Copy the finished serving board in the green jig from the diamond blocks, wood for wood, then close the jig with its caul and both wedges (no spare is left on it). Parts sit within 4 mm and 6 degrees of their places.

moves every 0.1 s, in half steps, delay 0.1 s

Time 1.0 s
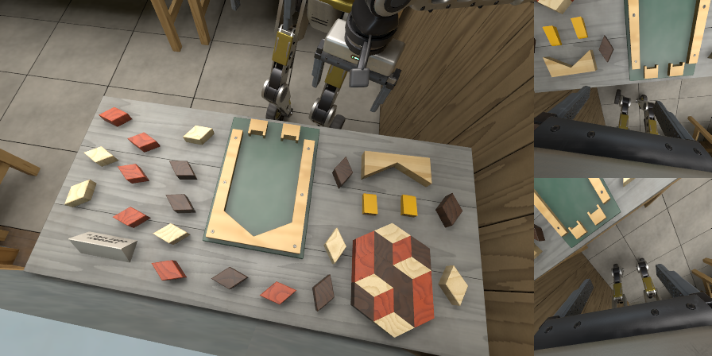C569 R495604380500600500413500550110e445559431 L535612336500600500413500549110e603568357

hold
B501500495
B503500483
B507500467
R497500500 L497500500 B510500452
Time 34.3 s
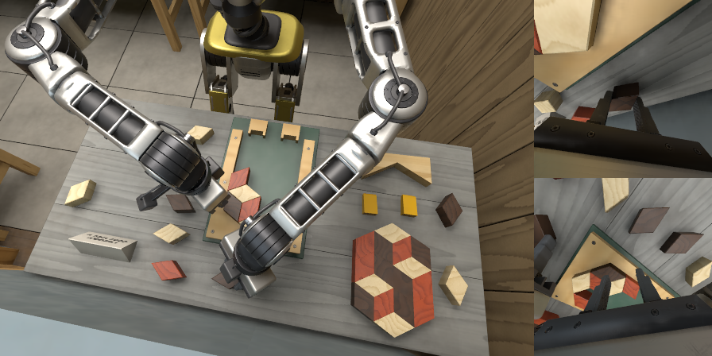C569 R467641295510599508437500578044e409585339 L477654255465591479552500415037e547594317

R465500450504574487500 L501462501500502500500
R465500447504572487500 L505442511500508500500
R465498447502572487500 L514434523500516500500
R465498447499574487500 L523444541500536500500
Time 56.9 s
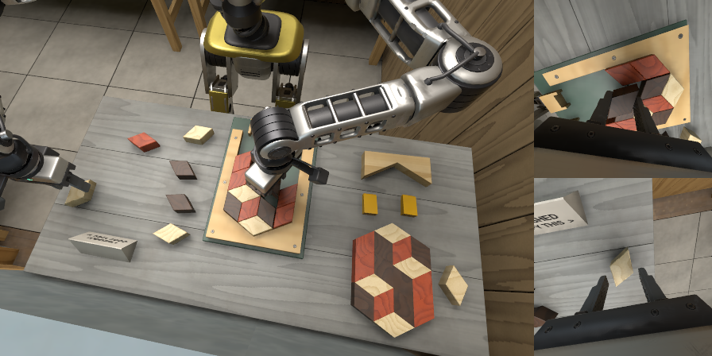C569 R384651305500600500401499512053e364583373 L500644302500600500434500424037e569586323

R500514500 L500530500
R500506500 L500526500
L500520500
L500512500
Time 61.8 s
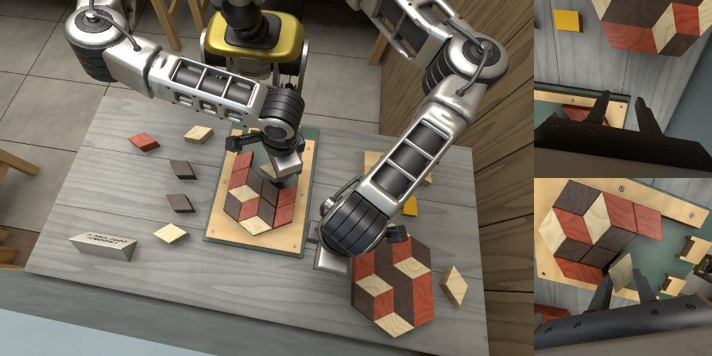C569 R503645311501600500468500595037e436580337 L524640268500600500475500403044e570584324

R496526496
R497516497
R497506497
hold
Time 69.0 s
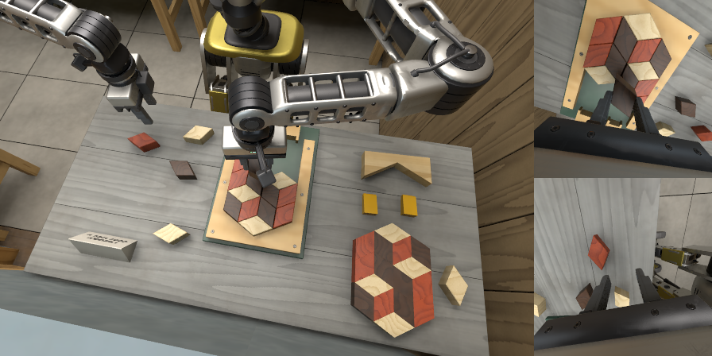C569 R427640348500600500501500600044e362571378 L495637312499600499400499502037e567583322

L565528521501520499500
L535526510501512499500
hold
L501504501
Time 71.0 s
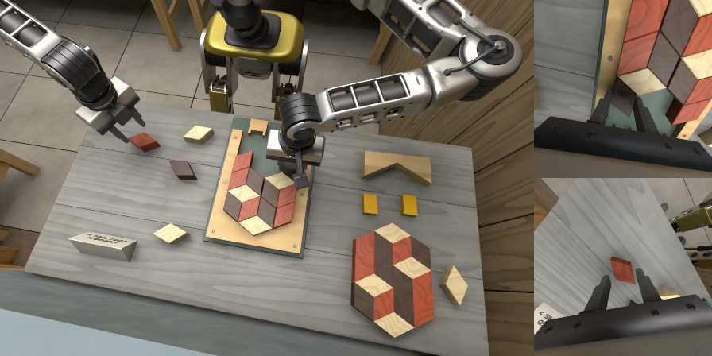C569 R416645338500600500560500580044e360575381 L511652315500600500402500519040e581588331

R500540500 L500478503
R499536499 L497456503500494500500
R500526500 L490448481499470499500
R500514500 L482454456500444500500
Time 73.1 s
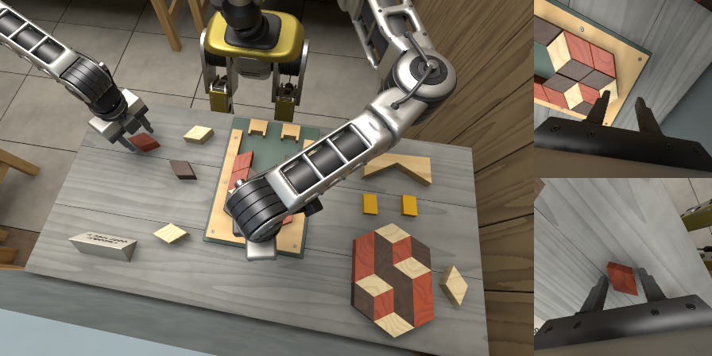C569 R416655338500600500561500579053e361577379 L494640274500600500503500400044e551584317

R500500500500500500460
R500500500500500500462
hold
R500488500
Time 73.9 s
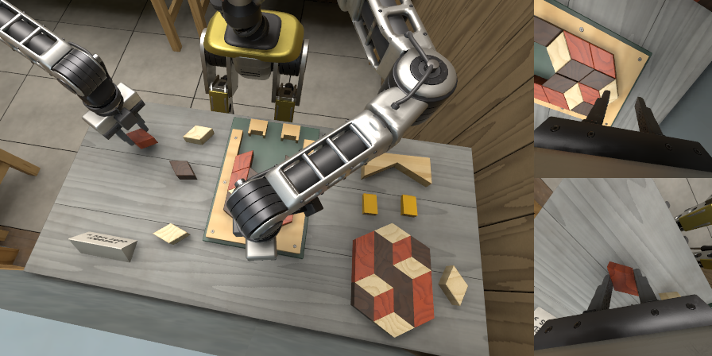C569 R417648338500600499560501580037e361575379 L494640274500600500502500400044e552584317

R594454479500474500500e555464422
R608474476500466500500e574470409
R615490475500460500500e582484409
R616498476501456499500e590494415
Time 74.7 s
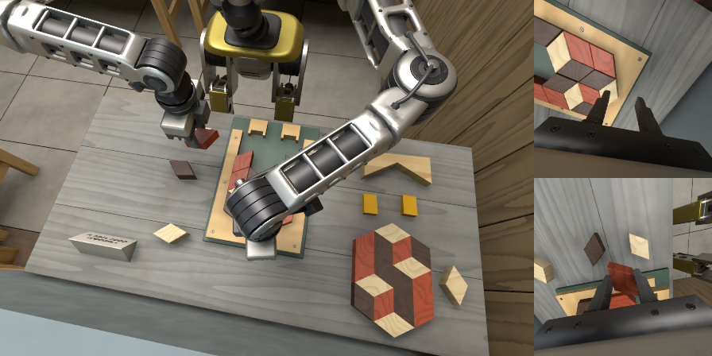C569 R461637328499600500513500599037e393567347 L494640274500600500502500400044e552584317

R615500475499458499500
R611502476500462500500
R604506478500468500500
R584516480499474499500
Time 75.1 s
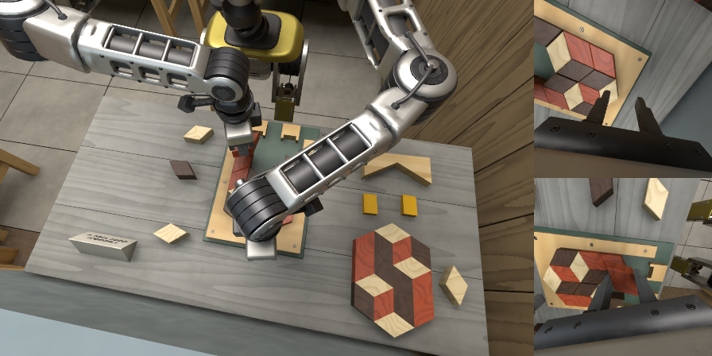C569 R486637323499600500481500598037e417570339 L494640274500600500502500400044e552584317

R554524487499482499500
R526522492499492499500
R507512496
hold
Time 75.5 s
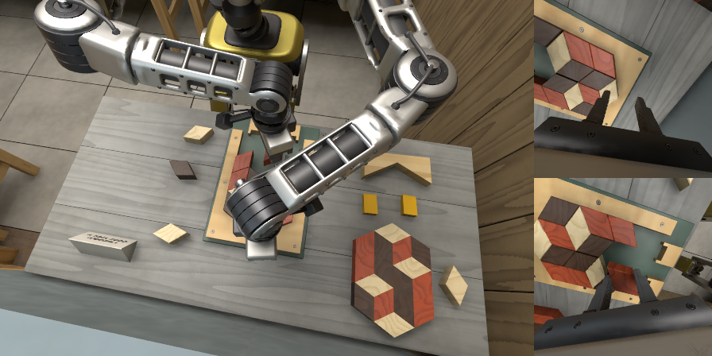C569 R499641321500600500467500595037e430574337 L494640274500600500502500400044e552584317

R499500499500500500500
hold
hold
R500510500
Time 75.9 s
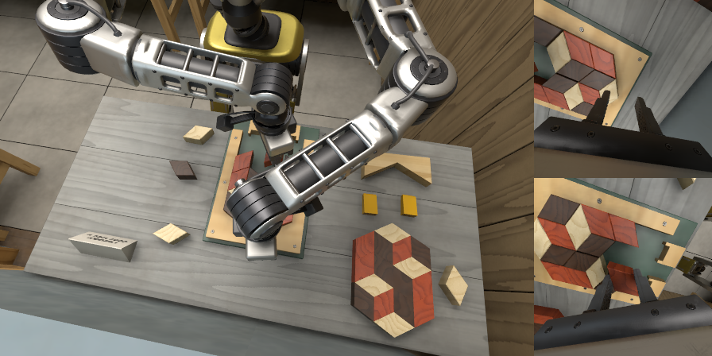C569 R499641320500600500467500595037e430575337 L494640274500600500502500400044e552584317

R499520499500498500500
R500532497
R501538499
R503536500
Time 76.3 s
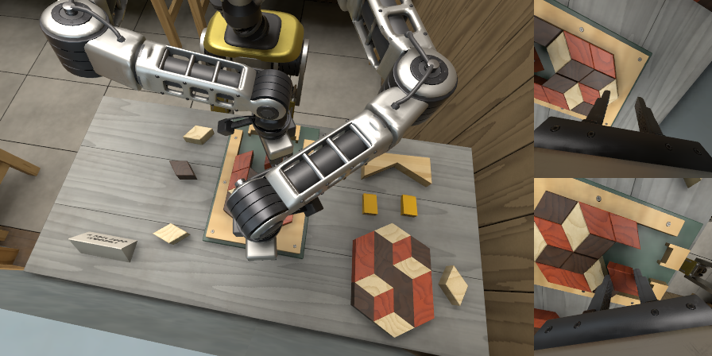C569 R499645320500600500467500594037e430577337 L494640274500600500502500400044e552584317

R506526500
R504516499
R503508500
hold
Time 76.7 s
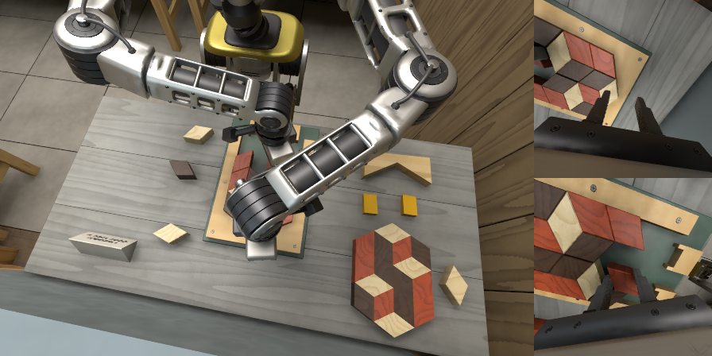C569 R500651320500600500467500594037e432580337 L494640274500600500502500400044e552584317

hold
R501500499501500499510
R501500499501500499507
R500502500
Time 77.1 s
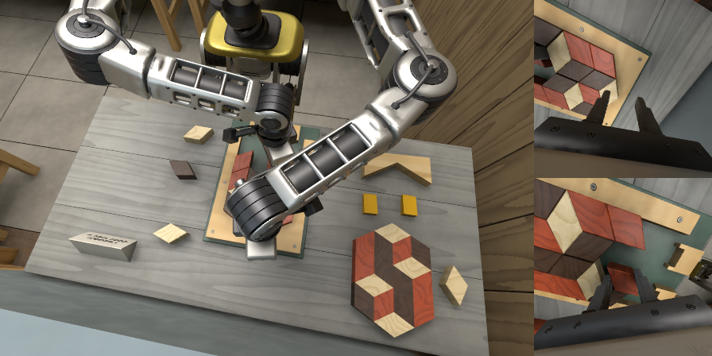C569 R500652320500600500467500594046e432580337 L494640274500600500502500400044e552584317

hold
R500498500493500498500
R500494500477500494500e484472501
R500492500470500490500
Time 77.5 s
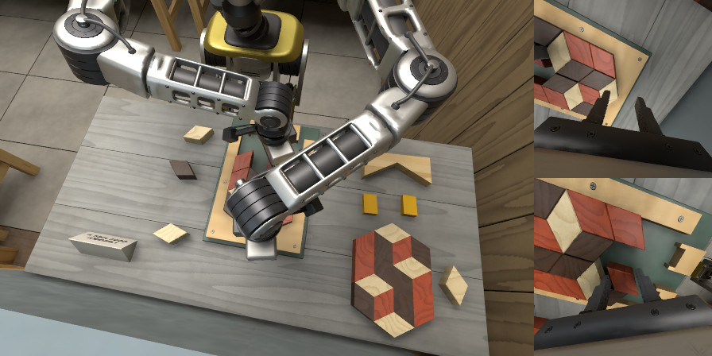C569 R500651320501600496467504594044e432580337 L494640274500600500502500400044e552584317

R499490501472500491500
R501492496480500494500
R504498487490500496500
R506500480
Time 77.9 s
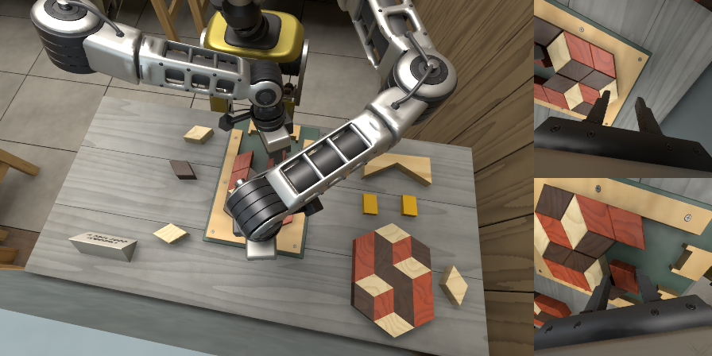C569 R501650319507597478467523592044e428574337 L494640274500600500502500400044e552584317

R506500480
R506500486
R504500490
hold
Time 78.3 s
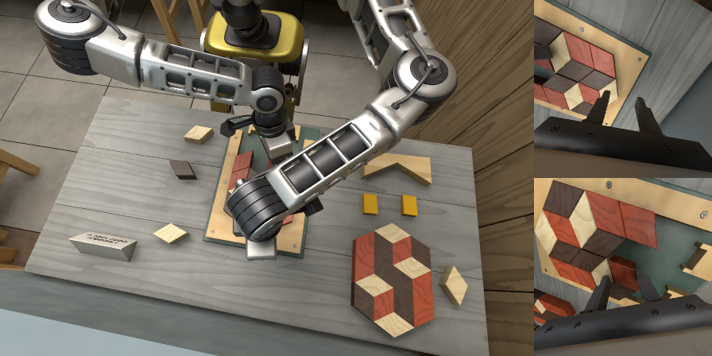C569 R502650316508597478467523592044e429575337 L494640274500600500502500400044e552584317

R499498504
R496484507
R493462504500502500500
R470454495501504501500
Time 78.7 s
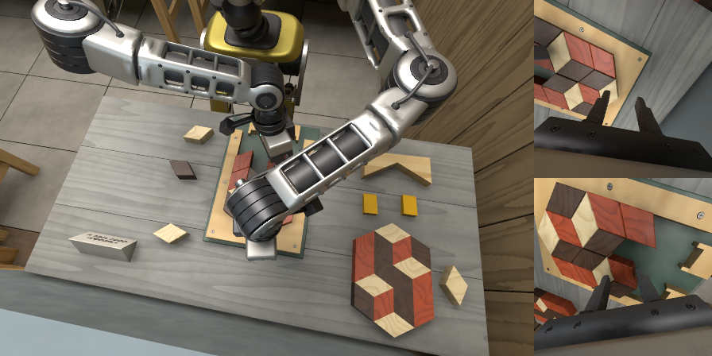C569 R501647316508597478468524592044e428574337 L494640274500600500502500400044e552584317

R434460483504508501500
R401472476507512502500
R386488474507516502500 L499500499
R383498474507518502500
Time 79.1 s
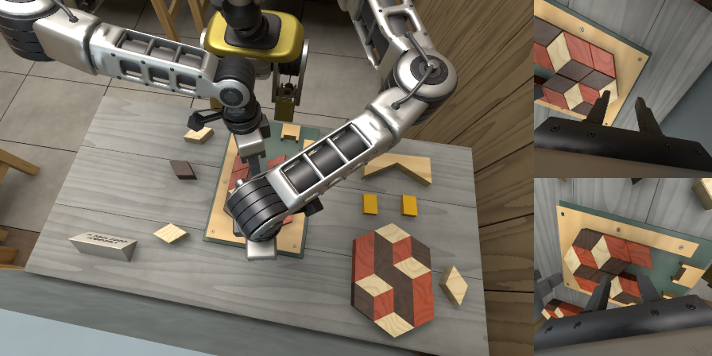C569 R485640312506598481474520594044e416569339 L494640274500600500502500400044e552584317

R382500473508518503500
R380502474508520503500
R380502474508522503500e427498534
R382502475510522502500e433498537 L491500508
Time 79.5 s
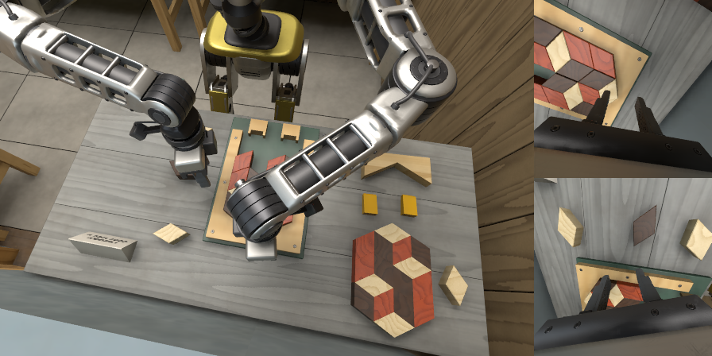C569 R459640307502599486488514598044e397570345 L494640274500600500502500400044e552584317

R383498474508522500500 L476500521
R382500473508520500500 L457500536
R382500473508520500500 L440500553499502499500
R383502474508520500500 L427500565
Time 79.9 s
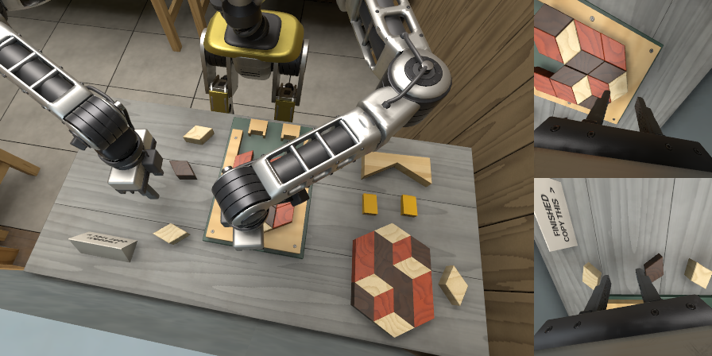C569 R433640301500600492504508600044e383570353 L487640280500600500502500400044e550584317

R383500474507520502500 L421500571500504500500
R386500474507518502500 L420500572
R393500476506514500500 L418502574501504501500
R410500479504510499500 L417502575500504500500
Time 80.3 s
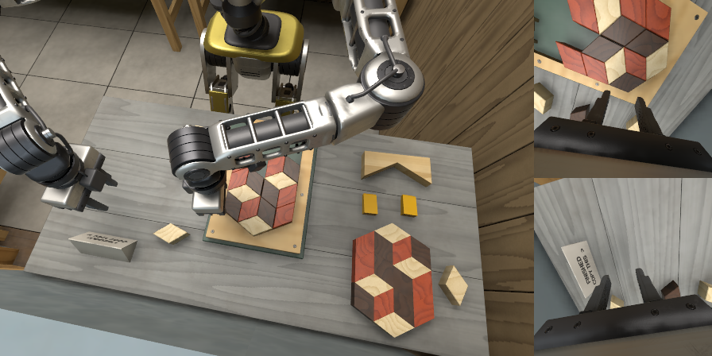C569 R408640295500600498518502598044e375573359 L470640295500600500500500400044e541585316

R434500483503508500500 L415502574500504500500
R461500491 L423504569500504500500
R485500496 L428512564
L443520550501502501500
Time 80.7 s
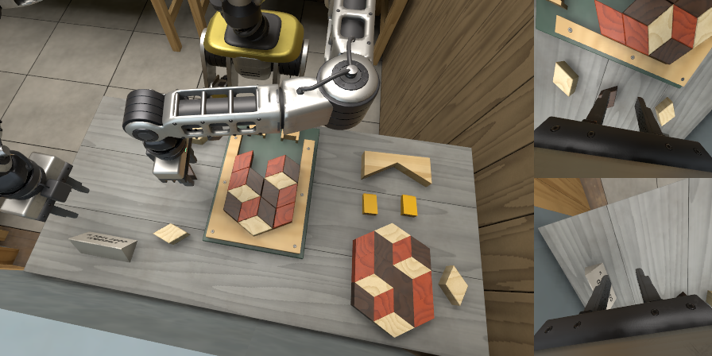C569 R396640292500600500523500597044e374575360 L452641311501600499497499400044e526585317

L466526531
L483522514
L494512506
hold
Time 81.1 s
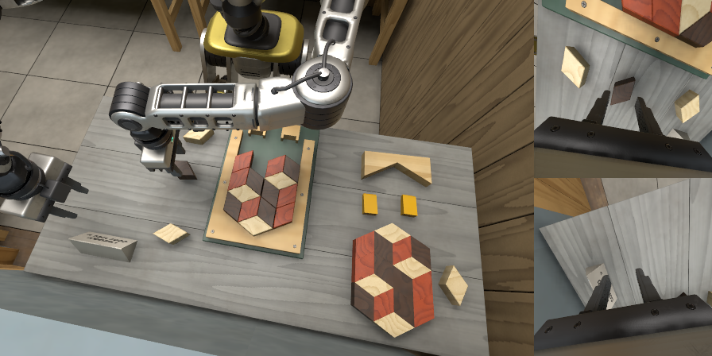C569 R396640292500600500522500597044e374575360 L445645317500600500496500400044e518588319

hold
hold
L503516500500500500509
L504532499500498500500
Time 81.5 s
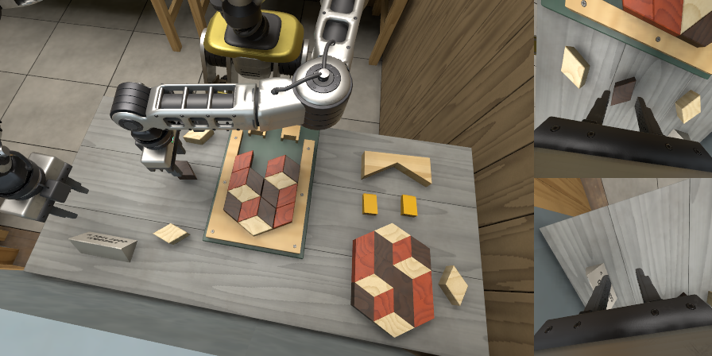C569 R396640292500600500522500597044e374575360 L446646317500600500496500400044e518588319

L504538499
L501534499
L500524500
L500514500
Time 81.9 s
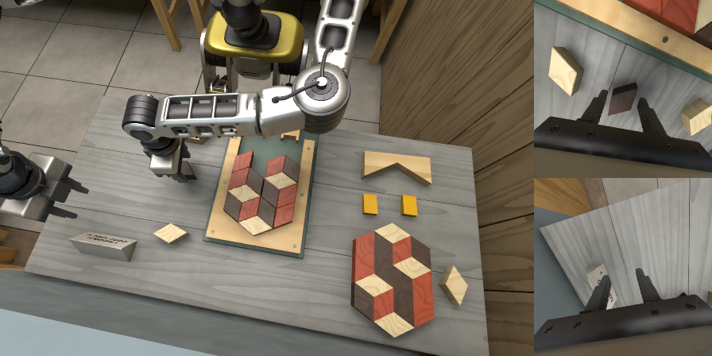C569 R396640292500600500522500597044e374575360 L446653317500600500497500400053e518592319

L500506500
hold
hold
L500500500500500500460
L500500500500500500460
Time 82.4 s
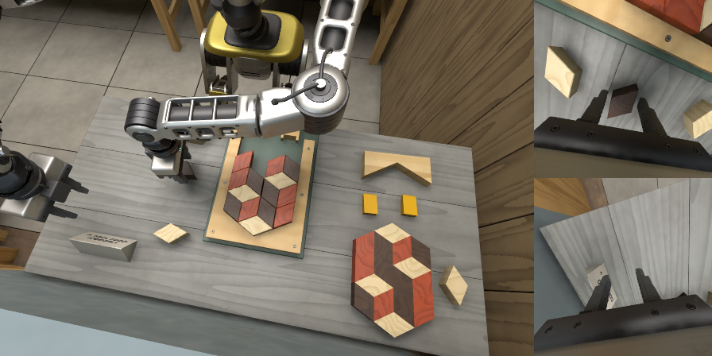C569 R396640292500600500522500597044e374575360 L446655317500600500497500400053e518593319

L500500500500500500460
L500500500500500500490
L500488500500500500490
L500466500500500500490
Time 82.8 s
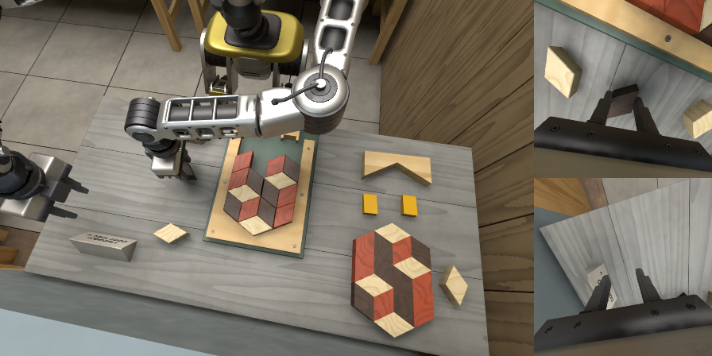C569 R396640292500600500522500597044e374575360 L446655317500600500497500400037e518593319

L516442502500504500500
L541428505500512500500
L572434505500526500500e572458486
L599456507500540500500
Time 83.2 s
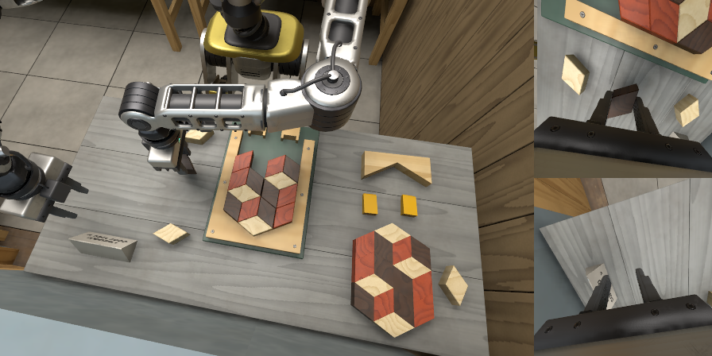C569 R395640292500600500522500597044e374575360 L450644317500600499493499400037e523587317

L613476510500548500500
L619492510501552499500
L616500510501552499500
L610508510501548499500
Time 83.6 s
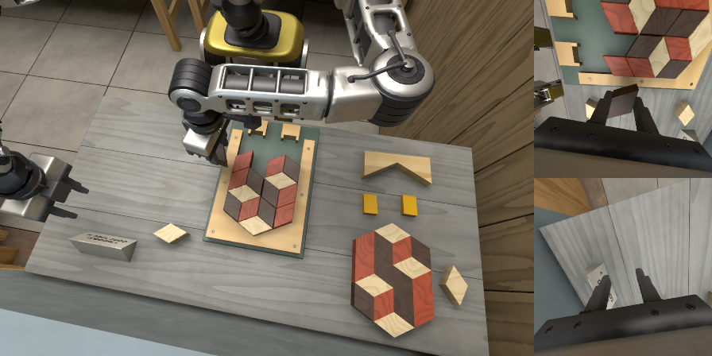C569 R396640292500600500522500597044e374575360 L473637319499600499460499408037e546583316

L589516508501536499500
L559526507501524499500
L531526503500514497500
hold
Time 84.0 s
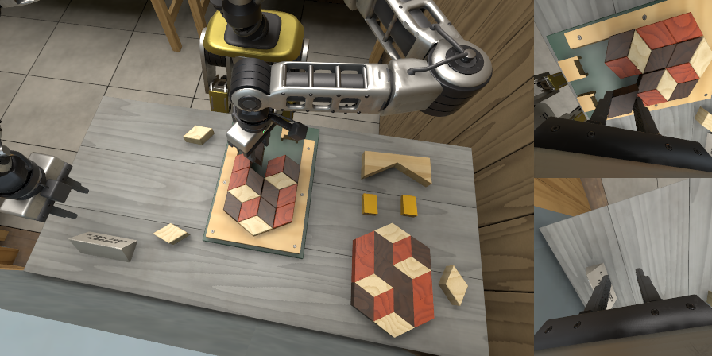C569 R396640292500600500522500597044e374574360 L492640321499600500437499423037e565584321

L501502499500500500500
hold
hold
R524500493500492500500 L499506499
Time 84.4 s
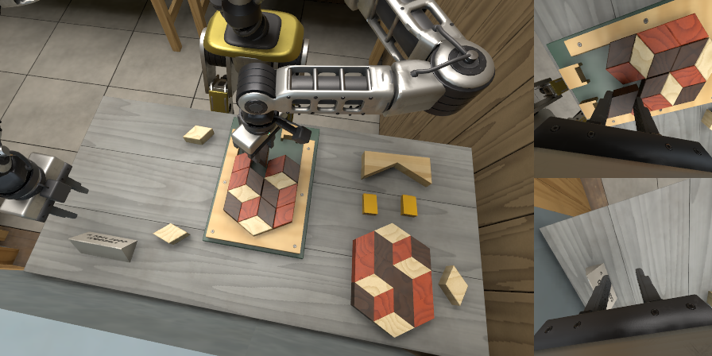C569 R396640292500600500522500597044e374574360 L494642321500600500435500424037e566585322

R553500485500482500500 L499510499
R582500476500468500500 L499518499
R604500469500454500500e560496450 L500524500
R618500467500442500500 L500528500
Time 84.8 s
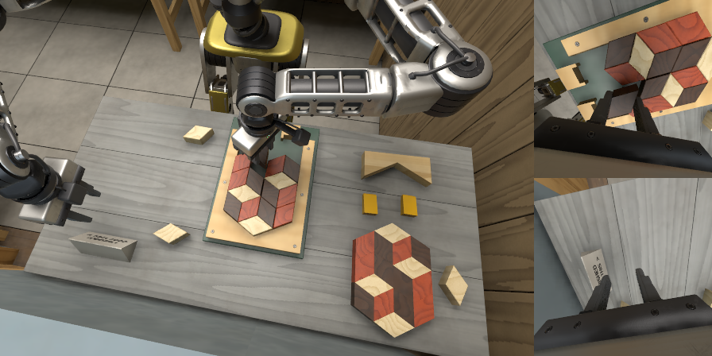C569 R406640289500600500509500600044e379575355 L493644321500600500435500424037e566586322

R621500467500438500500 L501528499
R616506468500444500500 L500524500
R604512469499452499500 L500520500
R575522477499464499500 L500512500
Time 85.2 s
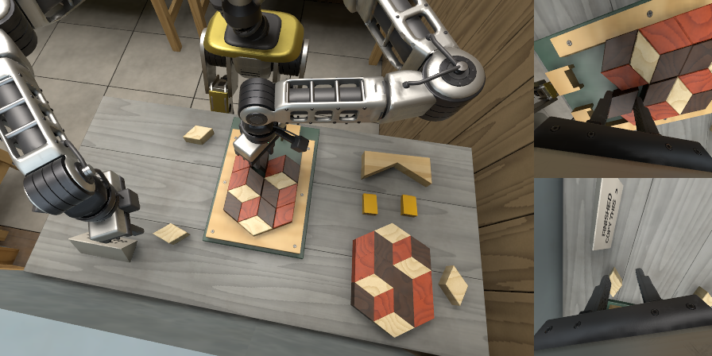C569 R432640282500600500466500594044e396576344 L494650321500600500435500424037e566590322

R544528488500478500500 L500506500
R520520495500490500500
hold
hold
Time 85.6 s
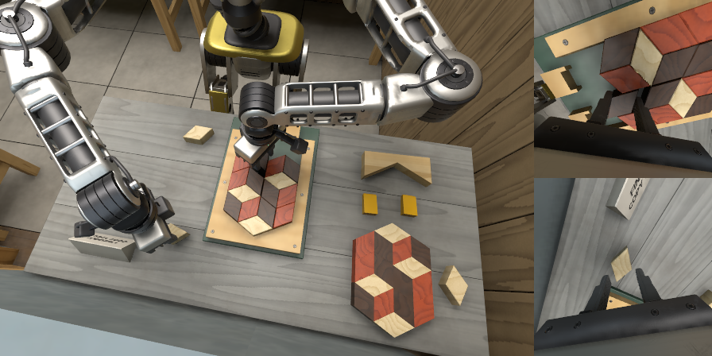C569 R443645279500600500449499586044e406579340 L494652321500600500435500424037e566590322

hold
hold
R500516500500500500509 L500500500500500500510
R500532500 L500500500499500501507
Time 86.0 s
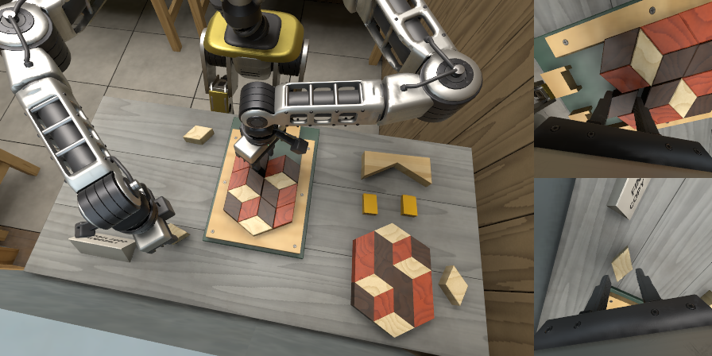C569 R443645279500600500449500586044e406579340 L494652321500600500435500424037e566590322

R501540501 L500498500490500510500
R500536500499502499500 L500494500478500518500
R501526501 L501490501476500521500
R500514500500500500500 L500492500478500518500
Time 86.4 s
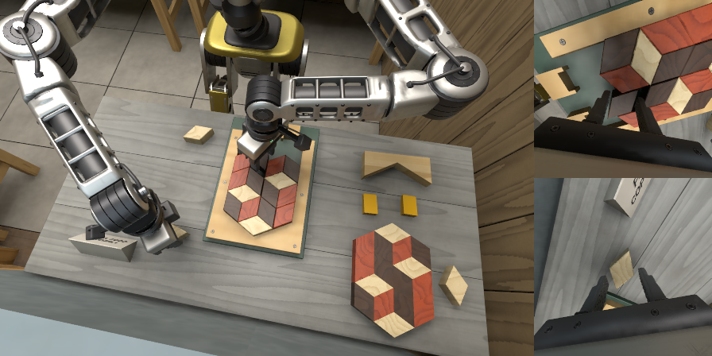C569 R443653279500600500449500586053e407583340 L494651321493599492435489425044e569591324

R500508500 L494496494489500511500
L487498487e493492496
L486500483
L488500484
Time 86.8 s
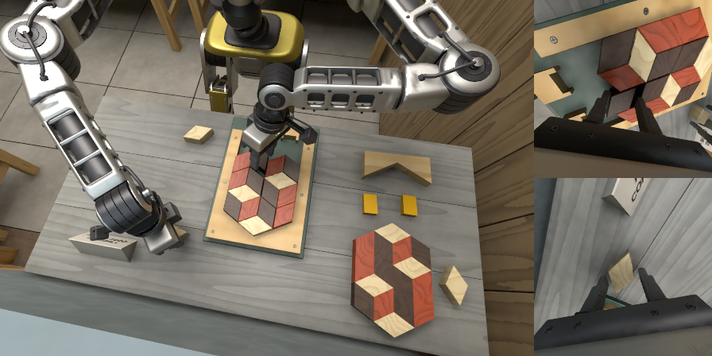C569 R443655279500600500449500586053e407585339 L493650319484597482437476426045e573590326

R500498500 L492500491
hold
L500498500
L506492503
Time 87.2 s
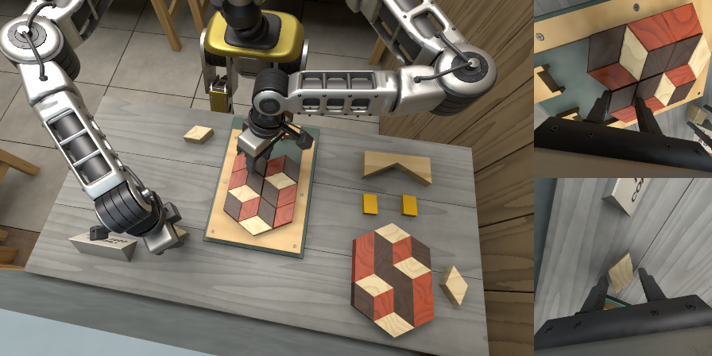C569 R443655279500600500449500586053e407585340 L491650317484597482437476426044e571590325

L510472502500496500500
L520454497501488499500
L557460484503468497500
L597476470506448497500
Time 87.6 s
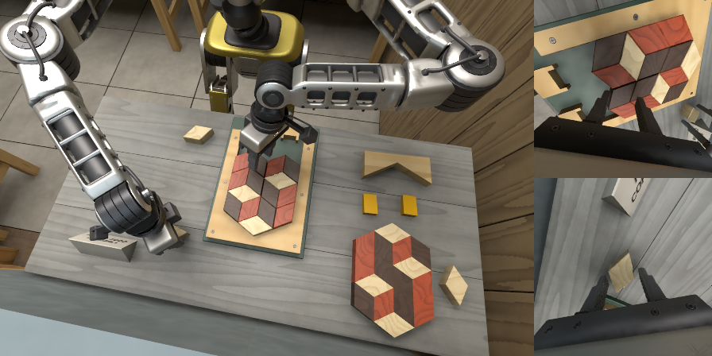C569 R443654279500600500449500586053e407585340 L493644317485597482440477424044e573587326

L617490465509432497500
L617496465509424497500
L609502466509422497500
L607502469510422499500
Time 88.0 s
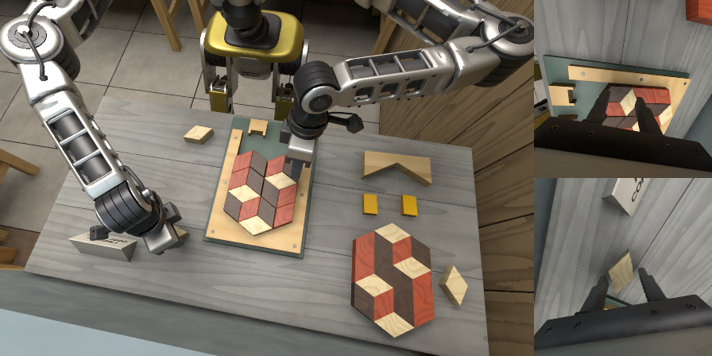C569 R443654279500600500449500586053e407585340 L516641310495598483482482403044e589585337

L602502470508422500500
L599500473508422500500e533492543
L598500472508422503500e529490541
L599500470507422504500
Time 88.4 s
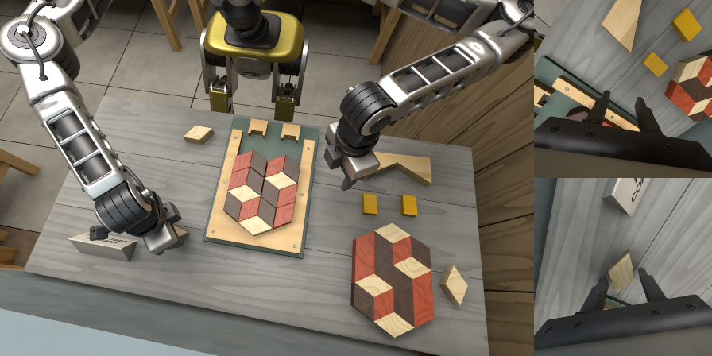C569 R443654279500600500449500586053e407585340 L539641304504599490539489409044e598585348

L604502469507422504500
L605502468506424506500
L607506466504430507500
L602514468503438506500
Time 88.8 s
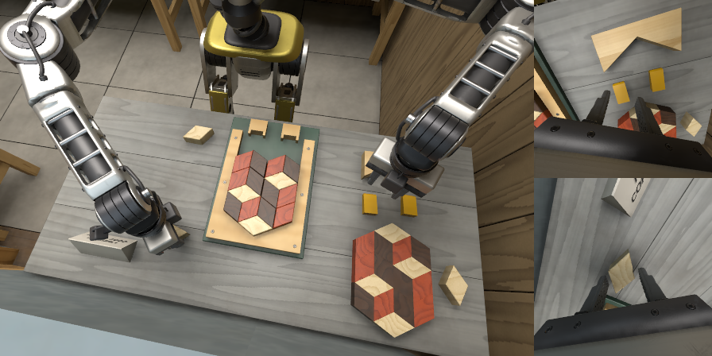C569 R443655279500600500449500586053e407585340 L561641297503600498584496446044e603584356

L575524477501454504500
L543530487500470503500
L517520495500486500500
L504508499
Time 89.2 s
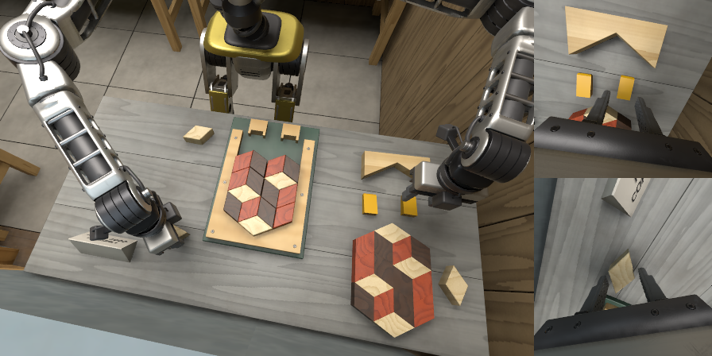C569 R443655279500600500449500586053e407585340 L578646292499600500598501480044e604585359

hold
hold
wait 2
L499498499
hold
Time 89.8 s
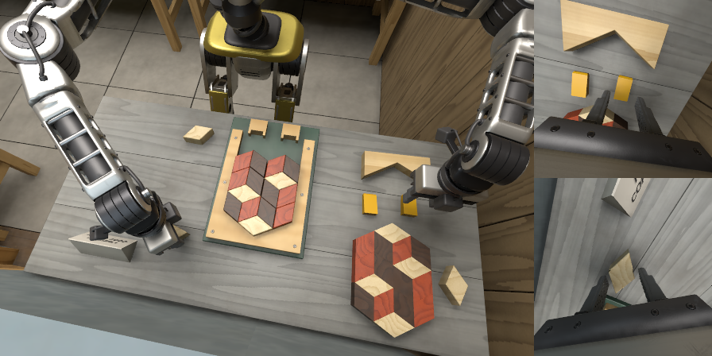C569 R443655279500600500449500586053e407584340 L578647292500600500598500481044e604585359

hold
hold
R500500500500500500460
R500500500500500500460
R500500500500500500460
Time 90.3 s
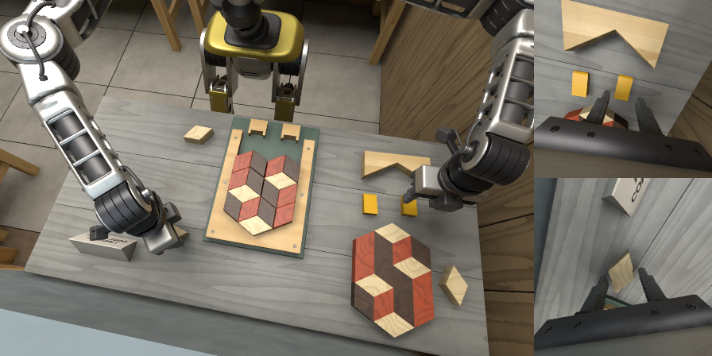C569 R443655279500600500449500586045e407584340 L578647292500600500598500481044e604585359

R500500500500500500490
R500488500500500500490
R500466500500500500490
R511442511
